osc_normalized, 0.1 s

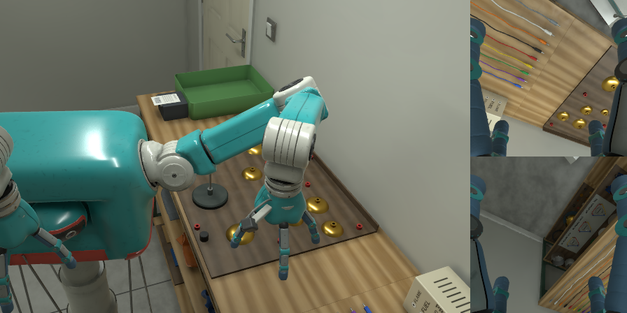R 352 51 456, 0 0 -100, 0 100 0, 126, tips 0 -73 123, 72 0 123, 0 72 123, -72 0 123. L 302 463 426, 0 0 -100, 0 -100 0, 126, tips 0 73 123, 73 0 123, 0 -73 123, -73 0 123. Base. Camera 813 319 998, -80 10 -60, 10 99 3

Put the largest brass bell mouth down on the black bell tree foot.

[0.000, 0.000, 0.000, 0.000, 0.000, 0.000, -1.00, 0.000, 0.000, 0.000, 0.000, 0.000, 0.000, 0.000, 0.000, 0.000, 0.000, 0.000, 0.000, 0.000, 0.000, 0.000, 0.000, 0.000, 0.000, -1.00, 0.000, 0.000, 0.000, 0.000, 0.000, 0.000, 0.000, 0.000, 0.000, 0.000, 0.000, 0.000, -0.165, -0.006, 0.022]
